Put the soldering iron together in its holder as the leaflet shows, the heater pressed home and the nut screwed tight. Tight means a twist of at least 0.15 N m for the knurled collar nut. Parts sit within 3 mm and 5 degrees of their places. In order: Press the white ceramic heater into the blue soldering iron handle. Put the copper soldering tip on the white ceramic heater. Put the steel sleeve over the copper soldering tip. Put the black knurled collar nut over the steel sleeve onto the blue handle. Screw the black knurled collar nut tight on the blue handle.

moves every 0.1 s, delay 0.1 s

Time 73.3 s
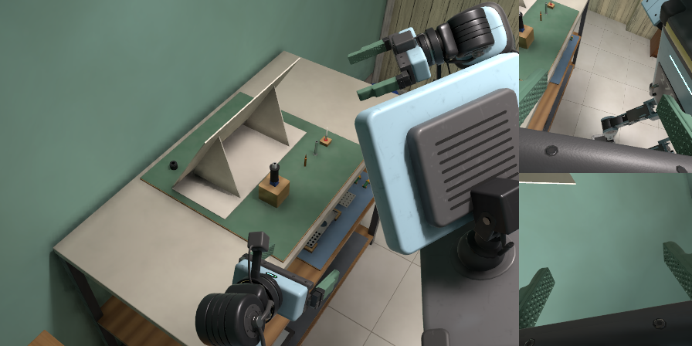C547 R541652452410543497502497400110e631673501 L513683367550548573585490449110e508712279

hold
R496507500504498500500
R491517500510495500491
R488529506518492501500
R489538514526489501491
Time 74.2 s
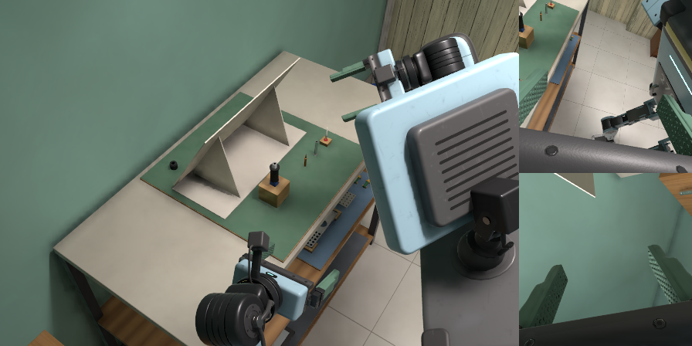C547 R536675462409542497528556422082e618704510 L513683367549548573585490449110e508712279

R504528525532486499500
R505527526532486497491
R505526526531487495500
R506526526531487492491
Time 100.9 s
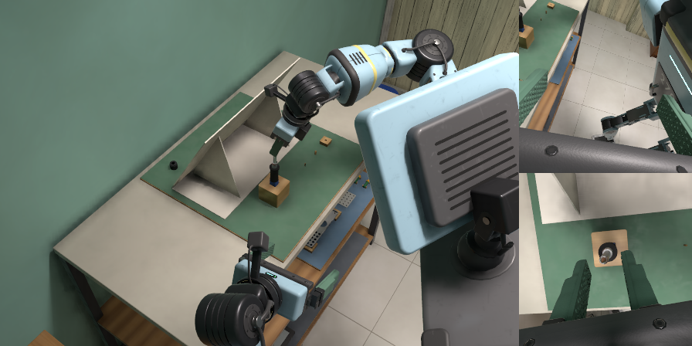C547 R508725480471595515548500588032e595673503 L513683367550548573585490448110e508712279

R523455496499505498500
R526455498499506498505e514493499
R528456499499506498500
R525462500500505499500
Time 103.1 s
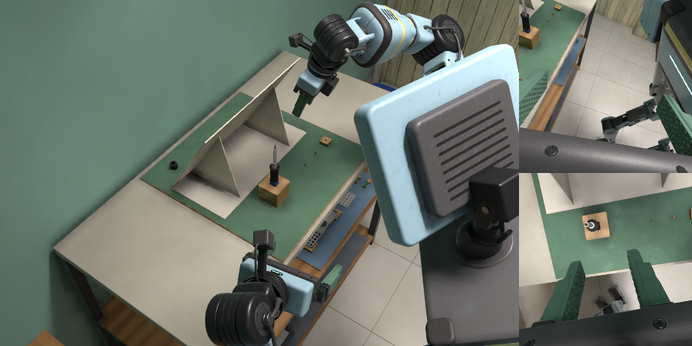C547 R519696482475596515552500586044e595668511 L514683370544548576589490455110e516712282

B500470531
B500467533
B500465534
B501465535
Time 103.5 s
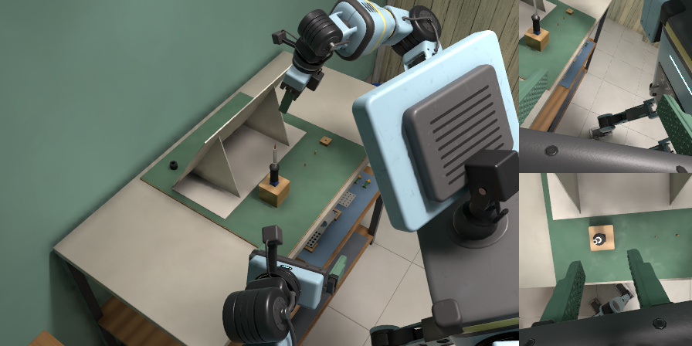C547 R510696486474596513543500590044e582668523 L516683374537548580593490463110e527712287

B501464537
B501463538
B500462538
B500462538
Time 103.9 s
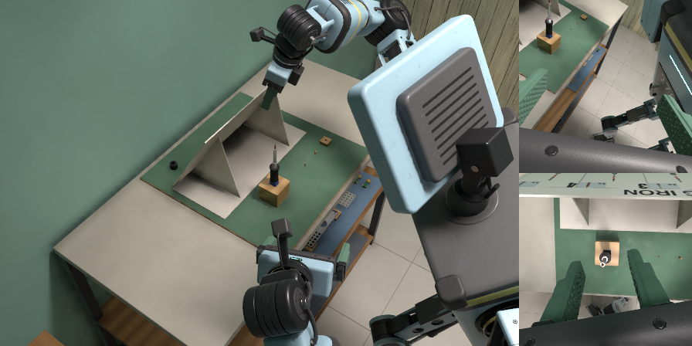C547 R498696489473596510533500595044e566668534 L518683378527548584596490474110e539712293

B501463537
B501465535
B500467533
B500469532
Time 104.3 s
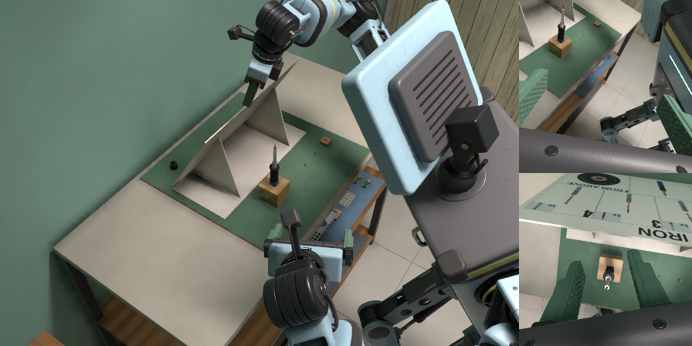C547 R487696491472596506522500598044e550668543 L518683383518548586598490485110e549712301

B500471530
B500473527
B500476524
B500480520
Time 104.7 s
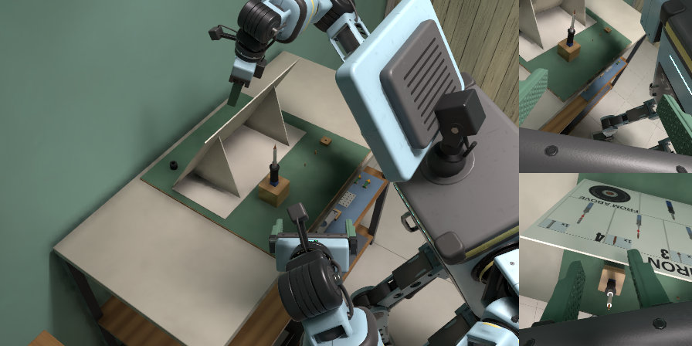C547 R478696492471596504513500599044e536668549 L519683387510548587599490494110e556712307

B500484517
B500487513
B500491509
B500495505
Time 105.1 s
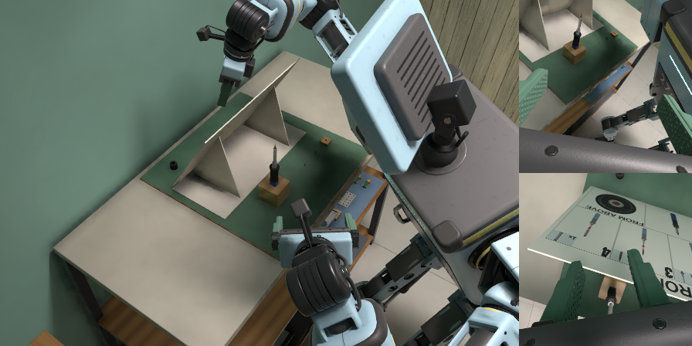C547 R473696492471596502508500600044e529668551 L519683389506548588599490499110e559712311

hold
hold
hold
hold
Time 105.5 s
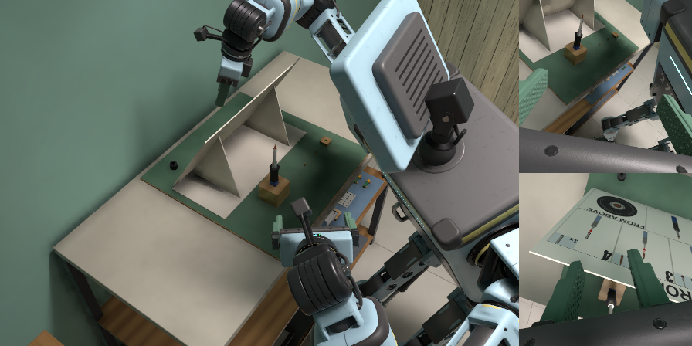C547 R472696491471596502508500600044e529668551 L519683389505548588599490499110e560712311

hold
hold
Re507490499
R500500499e512483497
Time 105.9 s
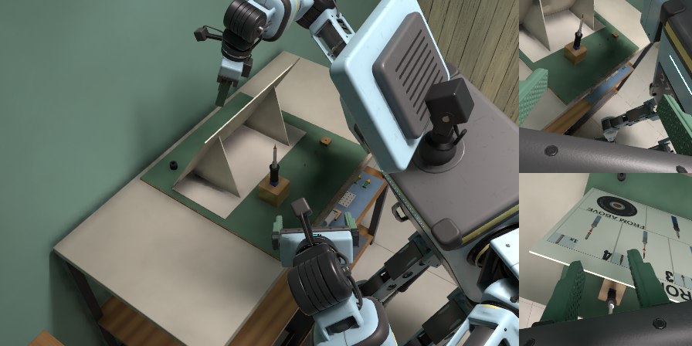C547 R472696492471596502508500600044e530666551 L519683389505548588599490499110e560712311

Re513481496
Re513482495
Re514481494
Re514480493
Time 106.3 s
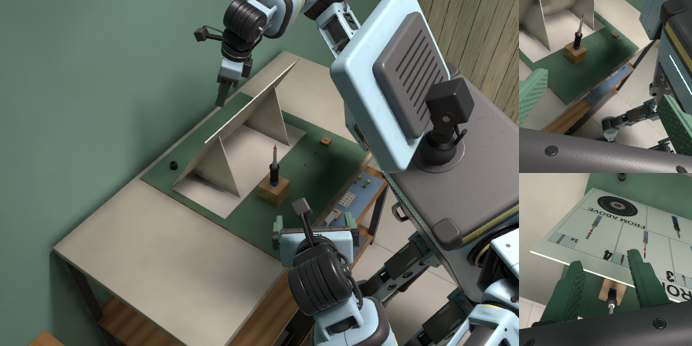C547 R472696491471596502508500600044e536658549 L519683389505548588599490499110e560712311

R500499499e515479491
Re515478489
Re513482490
hold
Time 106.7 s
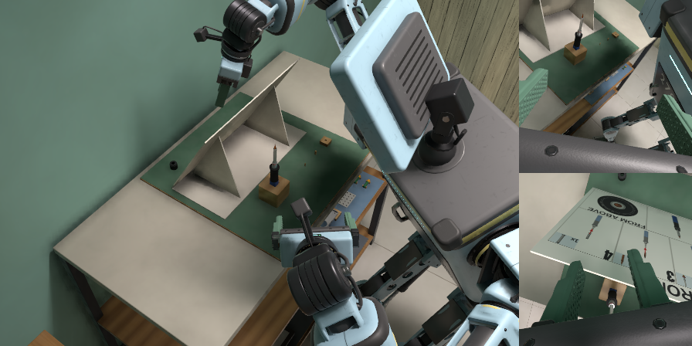C547 R472696491471596502508500600044e542649545 L519682389505548588599490499110e560712311

hold
hold
R492507504500502500500
R483516507499505499500
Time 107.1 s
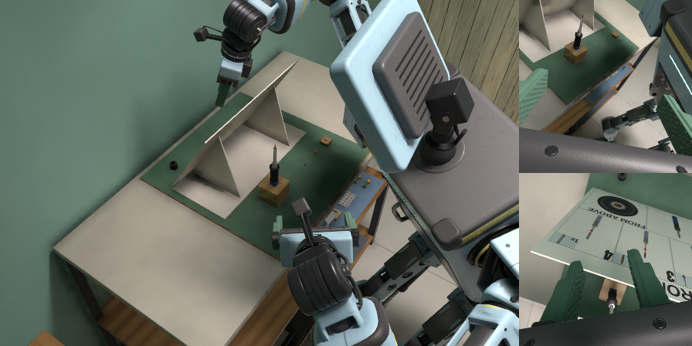C547 R472696492471596502508500600044e542649544 L519683389505548588599490499110e560712311

R474526511497509497500
R468533514496513496500
R467538515496515495500
R468540514497517494500
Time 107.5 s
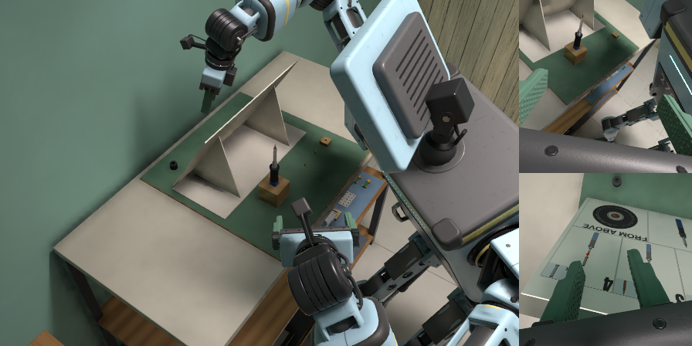C547 R460709497477597502524504597044e532652542 L519683389505548588599490499110e560712311

R470540512497518495500
R473540511497518495500
R475542511497518495500
R476544511498518495500
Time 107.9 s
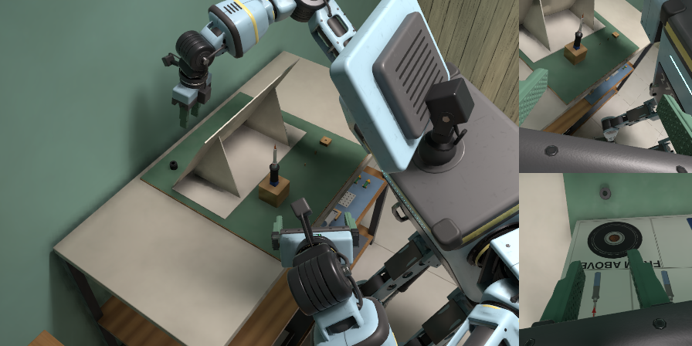C547 R447727502486599503550504587044e520658536 L519683389505548588599490499110e560712311

R478547510498518495500
R479548509499517495500
R482547508499514496500
R486542506499511498500
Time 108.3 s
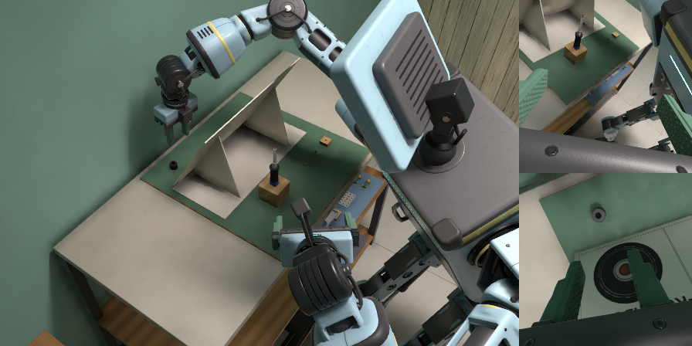C547 R438748507495600504571501571044e507668529 L519683389505548588599490499110e560712311

R491533504500506499500
R494523502500502500500
R496518502
R496515502
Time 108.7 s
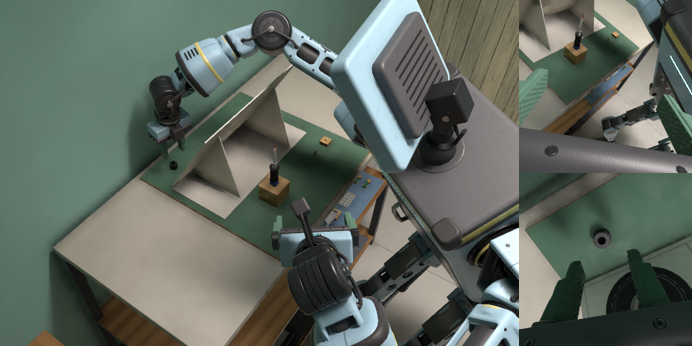C547 R434761509497600504576500564044e503675526 L519683389505548588599490499110e560712311

R498509501
hold
R500500500
hold
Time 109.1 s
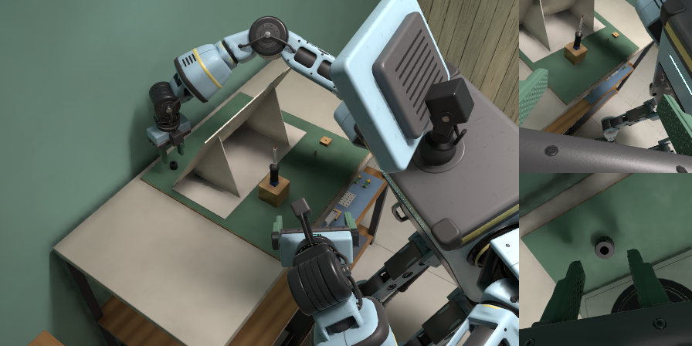C547 R433764509497600503576500565044e502676526 L519683389505548588599490499110e560712311

R500502500
R499509501
R499517501
R499518501
R499515501
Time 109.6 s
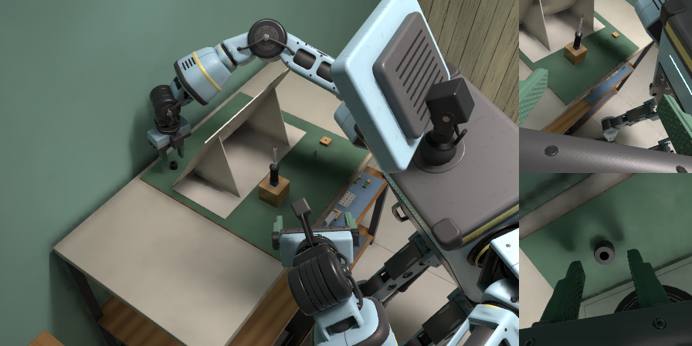C547 R433769509497600503576500565044e500680525 L519683389505548588599490499110e560712311

R499511500
R500508500
R500504500
hold
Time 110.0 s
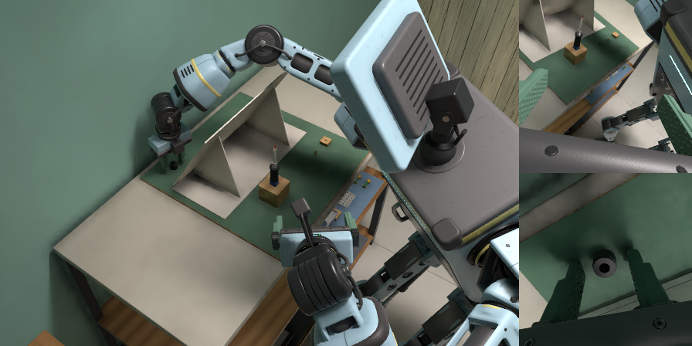C547 R433774509497600503576500565044e499682524 L519683389505548588599490499110e560712311

hold
R500500501500500500460
R500500501500500500460
R500500500500500500463
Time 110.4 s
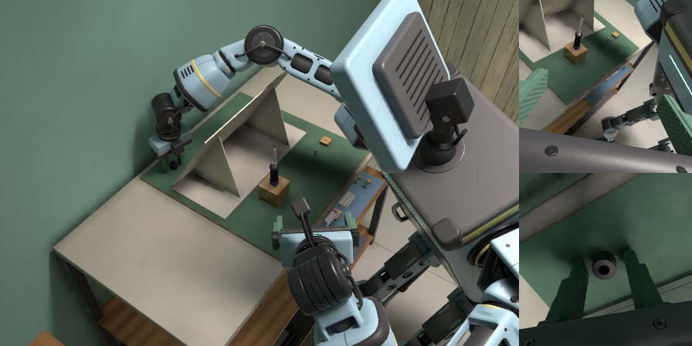C547 R433774510497600503576500565023e499682525 L519683389505548588599490499110e560712311

hold
hold
hold
R501492499
R502484499
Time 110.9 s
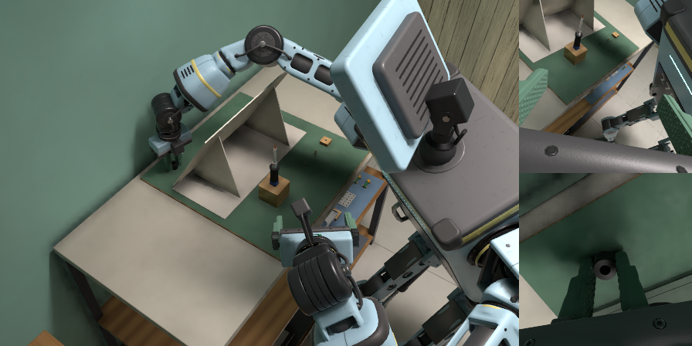C547 R433773509497600503576500565022e500681525 L519683389505548588599490499110e560712311

R504475498
R507467497
R511458495
R516453493
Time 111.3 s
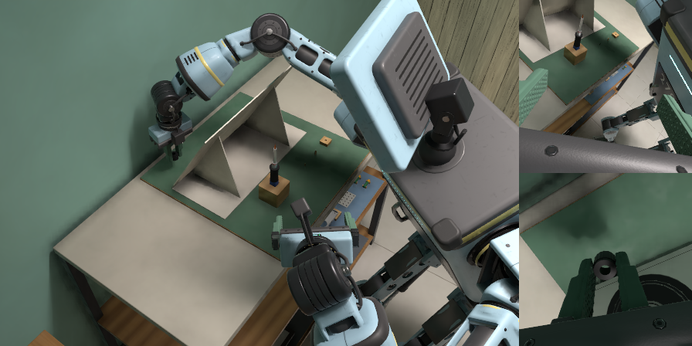C547 R436758508497600503576500565022e505672528 L519683389505548588599490499110e560712311

R520451492
R523452491
R526454490e524472506
R528455489
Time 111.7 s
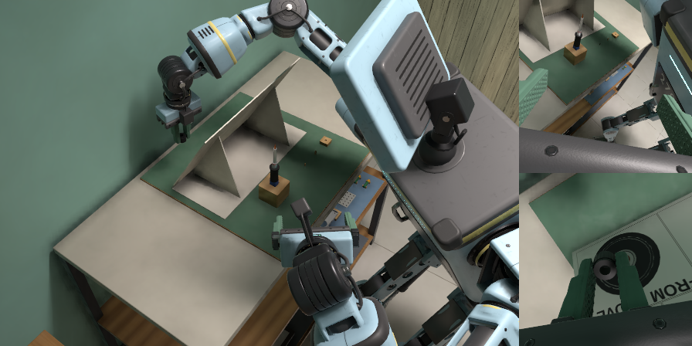C547 R446737504496600503576501565022e515660532 L519683389505548588599490499110e560712311

R531456488501498500500
R533458488501497501500
R534460488501496501500e527486512
R536462487502496501500e525492514
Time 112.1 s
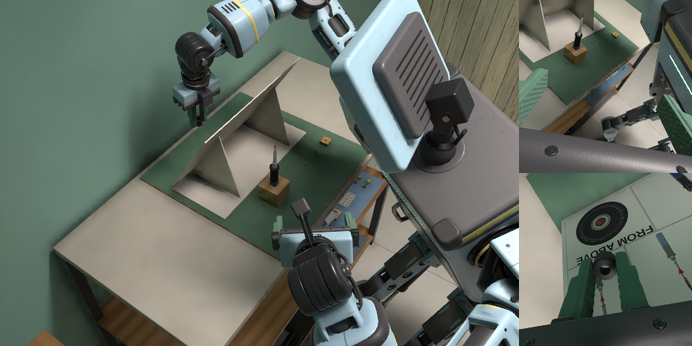C547 R460718499494600504574501568022e528651536 L519683389505548588599490499110e560712311

R537465487502495502500
R539467486502495502500
R542470484502495502500
R545474483502494502500e523493507
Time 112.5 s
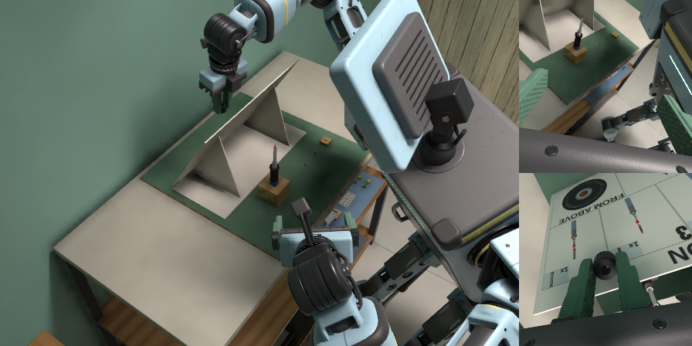C547 R477704493490599507568502573022e540646540 L519683389505548588599490499110e560712311

R547482484503494501500e519500510
R548491484503495501500e518500508
R545507484502495502500e516499506
R540523485502495502500
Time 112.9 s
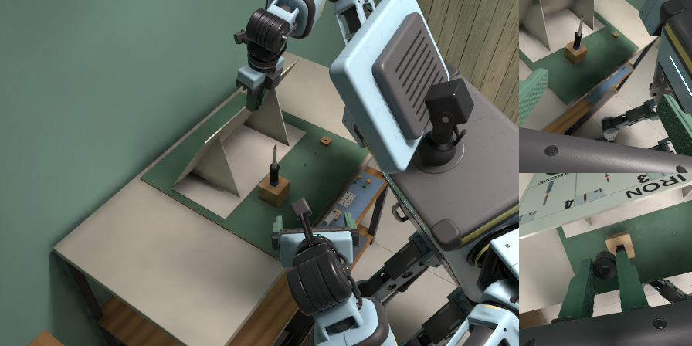C547 R497700486485598510562501578022e548646544 L519682389505548588599490499110e560712311

R528537489502496501500
R516543493501496500500
R508537497500497500500
R503526499
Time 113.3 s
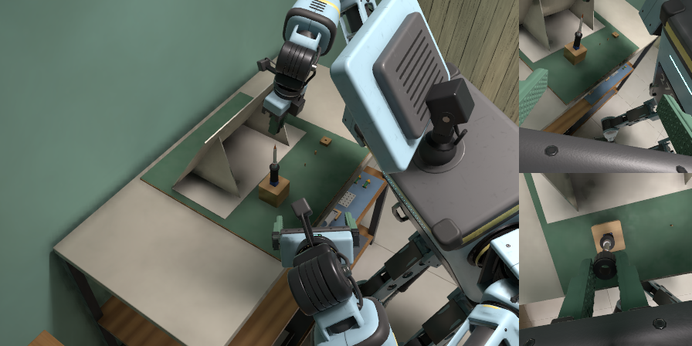C547 R506717483483598511557500582022e547647545 L519683389505548588599490499110e560712311

R502517499
R501511499
R500506500
hold
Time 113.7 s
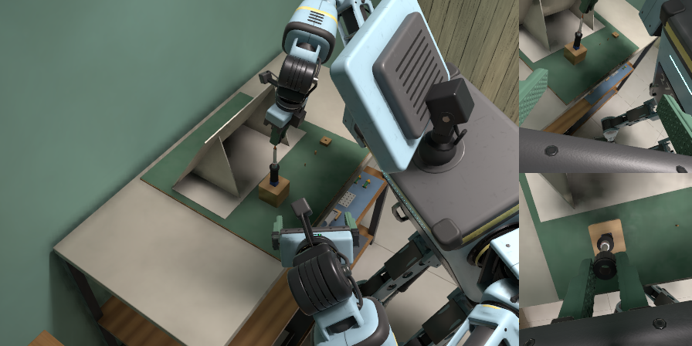C547 R507722482483598511557501582022e545648545 L519683389505548588599490499110e560712311

hold
hold
R498505498
R497510496
R498512497
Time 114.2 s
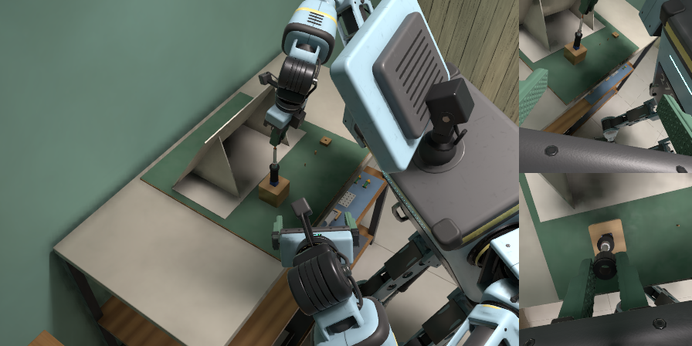C547 R506724482483598511557500582022e543647543 L519683389505548588599490499110e560712311

R499512499
R499511502
R498509502
R498508501
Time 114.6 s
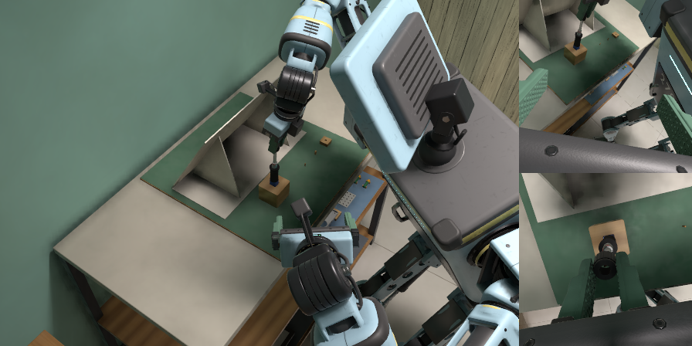C547 R506729482483598511557501582022e541648543 L519683389505548588599490499110e560712311

R499507500
R500507500499500499500
R500507500498500497500e497502501
Re499501500
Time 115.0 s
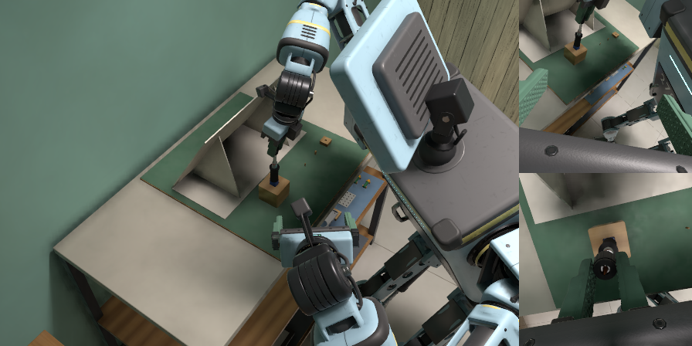C547 R505732482485598510557501582022e539649543 L519683389505548588599490499110e560712311

R500501500
hold
hold
hold
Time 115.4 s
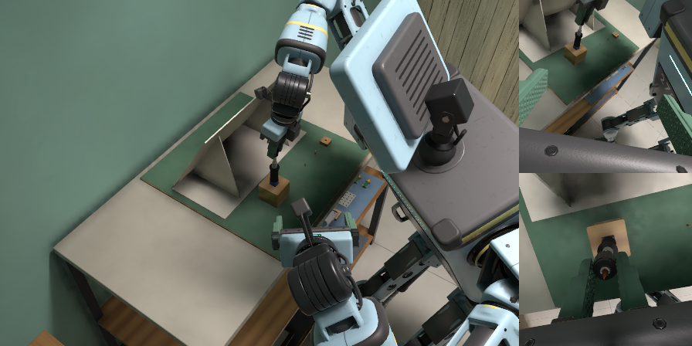C547 R505733482486599509557500582022e539649543 L519683389505548588599490499110e560712311

R501504500498500498500
R501508499497500495500
R500512499496500494500
R500513500496500494500
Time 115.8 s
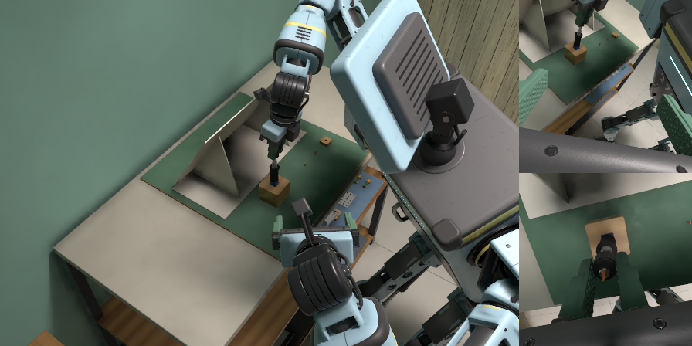C547 R506735482491599506557500582022e537652545 L519683389505548588599490499110e560712311

R501512500497500496500
R501510500498500498500
R500508500
R500507500
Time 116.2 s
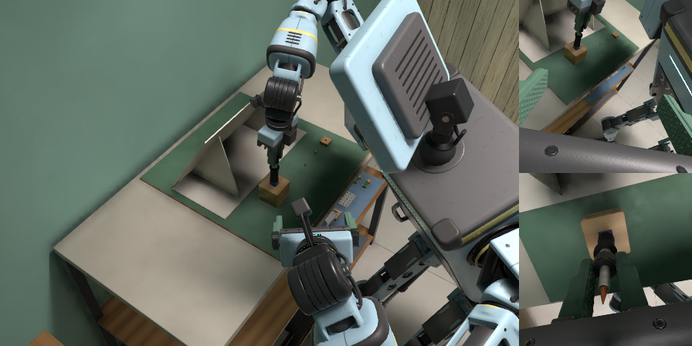C547 R506740482496600502557501582022e535656546 L519683389505548588599490499110e560712311

R500507500
R500507500
R500504500
hold
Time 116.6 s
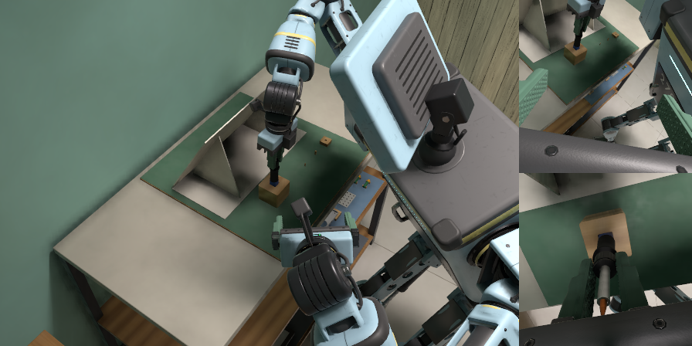C547 R506743482496600502557501582022e533656546 L519683389505548588599490499110e560712311

hold
R500502500500500499515
R500502500500500499509
hold
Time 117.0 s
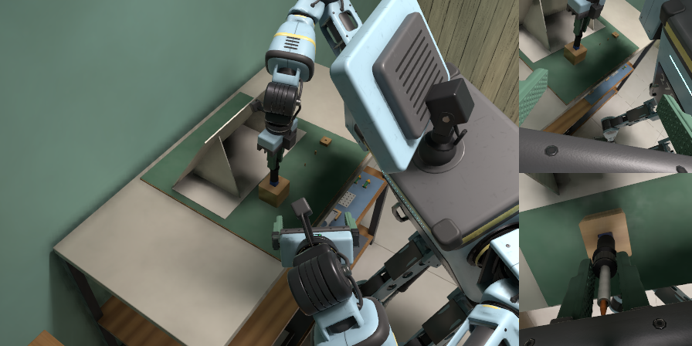C547 R506743482497600502557500582036e533656546 L519683389505548588599490499110e560712311

hold
R500499500499500499500
R500499500498500497500
R500500500498500496479
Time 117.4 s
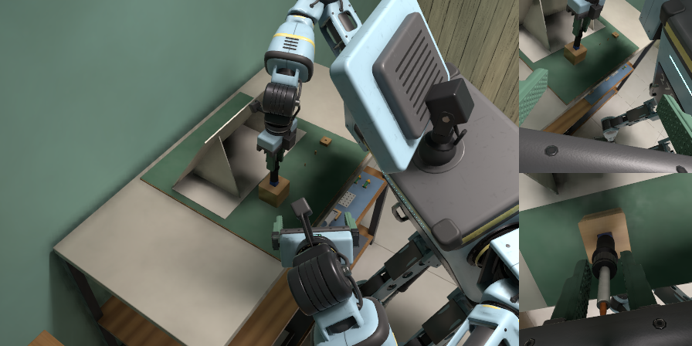C547 R506743482498600501557500582031e533657547 L519683389505548588599490499110e560712311

hold
hold
hold
R500501500500508500500
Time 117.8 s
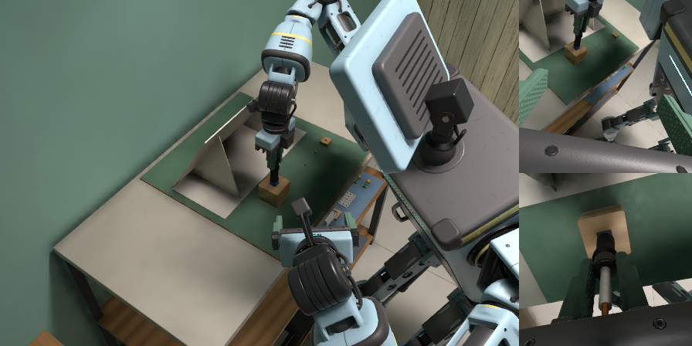C547 R506743482501600500557500582022e533658547 L519683389505548588599490499110e560712311

R500501500500523500500
R500501500500536500500
R500501500500545499500e505481486
R500501500500550499500
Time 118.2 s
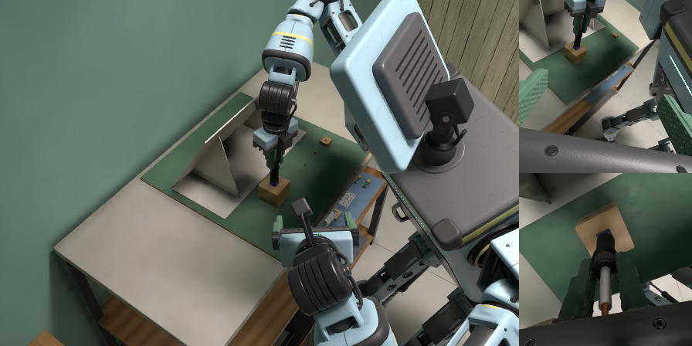C547 R506743481501600500585500553022e534652543 L519683389505548588599490499110e560712311

R500501500500549500500
R500501500500548500500e503491492
R500501500500548499500e501496496
R500501500500548499500e500498498
